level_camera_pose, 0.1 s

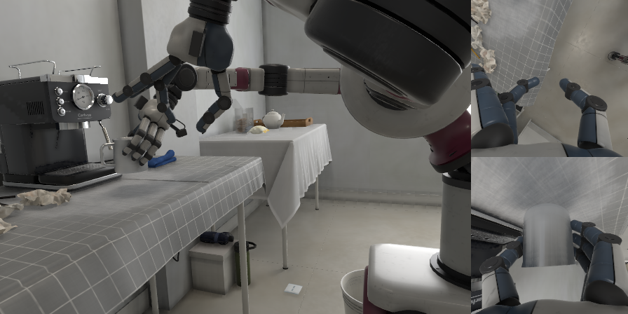R -263 102 806, -52 77 -37, 58 0 -82, 72, tips 0 -48 144, 23 40 146, 0 41 146, -23 36 146. L -77 16 524, -30 93 22, 95 32 -3, 33, tips 0 26 145, 23 -101 131, 0 -24 146, -23 -102 129. Camera 948, -1 16 99, 100 5 0
R434526452448577463558500418072t500500500i500500500m500500500r500500500 L481504381470593522595532497033t500500500i500500500m500500500r500500500

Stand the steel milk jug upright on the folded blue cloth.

R437523461445577468550500413057t500529496i500485498m500484498r500484497 Li500498498
